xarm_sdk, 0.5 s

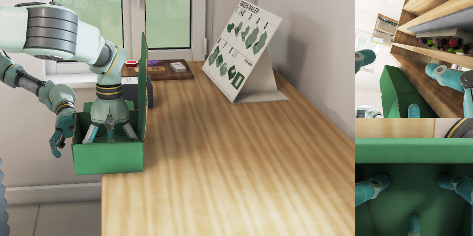R 498 -60 797, -1 0 -100, -86 51 1, 74, tips 0 -45 147, 39 22 147, -39 23 146. L 411 175 726, 27 -91 -32, 58 41 -70, 85, tips 0 27 146, 55 -32 147, -52 -30 147. Base. Camera 495 -1341 1355, 12 93 -34, 99 -13 0
right.set_servo_cartesian([498.3, -59.6, 797.4, 179.6, 0.0, -120.9])
right.set_gripper_position(442)
right.move_thumb(0.0, -44.9, 146.7)
right.move_index(38.7, 22.4, 146.6)
right.move_middle(-38.9, 22.8, 146.5)
left.set_servo_cartesian([410.9, 174.6, 726.2, -114.3, 39.4, -179.7])
left.set_gripper_position(506)
left.move_thumb(0.0, 26.6, 146.4)
left.move_index(55.2, -31.9, 146.7)
left.move_middle(-52.4, -30.3, 146.7)
base.move(0.0, 0.0, 0.0)

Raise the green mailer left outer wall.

right.set_servo_cartesian([497.4, -59.9, 786.0, 179.8, 0.1, -120.9])
right.set_gripper_position(454)
right.move_thumb(0.0, -46.0, 147.1)
right.move_index(35.7, 21.5, 147.6)
right.move_middle(-43.9, 25.0, 147.5)
left.set_servo_cartesian([408.7, 183.9, 755.7, -127.2, 30.0, -187.5])
left.set_gripper_position(551)
left.move_thumb(0.0, 26.9, 147.1)
left.move_index(55.2, -31.6, 146.8)
left.move_middle(-63.1, -37.0, 145.1)
